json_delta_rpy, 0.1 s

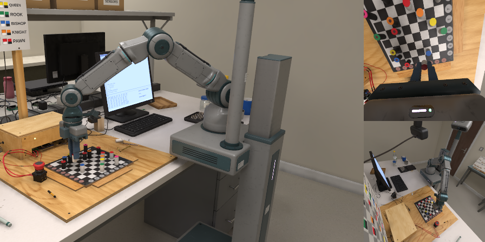R 364 539 84, 0 0 -100, -99 11 0, 15. Base. Camera -580 1248 622, 53 -78 -33, -82 -57 6

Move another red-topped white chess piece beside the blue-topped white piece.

{"arm": {"position": {"x": 0.7, "y": 0.2, "z": -0.5}, "grip": 0.00}}
